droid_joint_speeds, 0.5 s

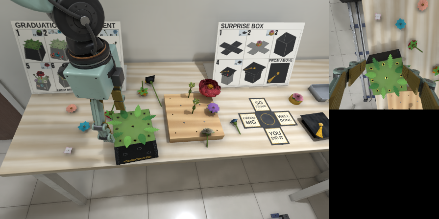R joints 19 53 87 -7 38 44, 869 -319 165, 1 -8 -100, 85 53 -3, 115. Torso joints 244. Base. Camera 693 -628 671, 50 34 -80, 63 -78 6

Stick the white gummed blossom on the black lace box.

[-0.16, -0.13, 0.50, -0.35, -0.30, 1.17, 0.66, 0.000, 0.000, 0.000, 0.000]
